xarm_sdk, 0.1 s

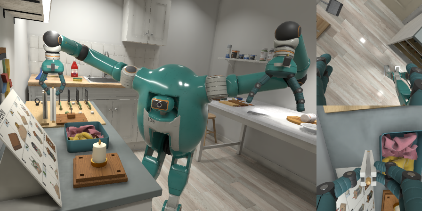R 379 -451 236, 0 0 -100, -74 67 0, 17, tips 0 -19 145, 12 16 146, -12 15 146. L 325 453 339, 30 0 -95, 0 -100 0, 126, tips 0 75 145, 12 -74 147, -12 -74 147. Base. Camera 1094 359 451, -90 -36 -23, -39 92 10
right.set_servo_cartesian([378.8, -451.1, 235.6, 179.8, -0.1, -131.9])
right.set_gripper_position(116)
right.move_thumb(0.0, -18.5, 144.5)
right.move_index(11.5, 16.1, 146.1)
right.move_middle(-11.5, 15.5, 146.1)
left.set_servo_cartesian([324.9, 452.6, 338.5, 179.9, -17.3, 0.0])
left.set_gripper_position(850)
left.move_thumb(0.0, 75.1, 145.4)
left.move_index(11.5, -74.1, 146.5)
left.move_middle(-11.5, -74.1, 146.5)
base.move(0.0, 0.0, 0.0)

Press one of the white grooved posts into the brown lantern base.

right.set_servo_cartesian([408.6, -401.1, 242.9, 179.4, -0.2, -132.5])
right.set_gripper_position(17)
right.move_thumb(0.0, 4.0, 133.7)
right.move_index(11.5, -1.2, 138.9)
right.move_middle(-11.5, -2.3, 139.1)
left.set_servo_cartesian([324.9, 452.7, 338.4, 179.8, -17.3, 0.0])
base.move(-0.1, -0.1, 0.0)
